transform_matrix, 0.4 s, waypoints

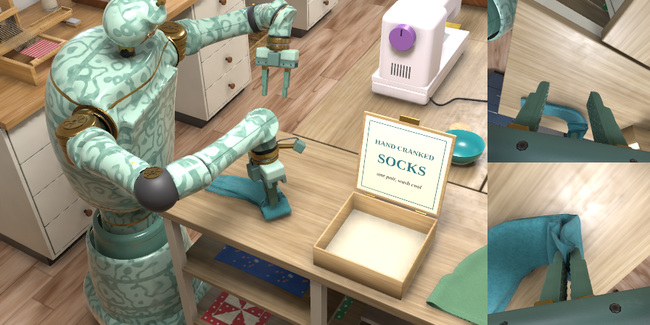R 540 -145 914, 10 -6 -99, 68 -72 12, 6. L 445 192 995, 1 -42 -91, 100 3 0, 46. Base. Camera 931 -1200 1945, -31 71 -63, 94 34 -8
right matrix: 0.725 0.681 0.103 0.540 0.689 -0.722 -0.063 -0.145 0.032 0.117 -0.993 0.914; gripper: 0.006
left matrix: -0.026 1.000 0.010 0.445 0.907 0.028 -0.420 0.192 -0.420 -0.002 -0.907 0.995; gripper: 0.046
base: 0.000 0.000 0.000

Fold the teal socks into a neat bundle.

right matrix: 0.612 0.743 0.272 0.502 0.791 -0.582 -0.190 -0.110 0.017 0.332 -0.943 0.904; gripper: 0.000
left matrix: -0.026 1.000 0.011 0.445 0.907 0.028 -0.420 0.192 -0.420 -0.001 -0.907 0.995
